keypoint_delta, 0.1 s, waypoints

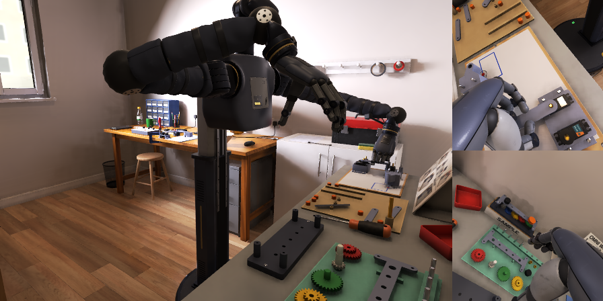R 171 74 574, 0 100 0, 81 0 -59, 96, tips 15 -12 123, 21 106 124, 4 106 125, -13 107 122, -28 104 102. L 651 332 1192, 1 93 37, 57 -31 76, 5, tips 18 -32 107, 18 -59 108, 7 -45 63, -10 -43 56, -22 -42 51. Base. Camera 388, 0 22 97, 100 0 0

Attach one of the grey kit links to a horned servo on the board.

R500500500500500500500500500t500500500 L500500499497500499502498506t500501500m500500500r500500500l501501501 B500500501
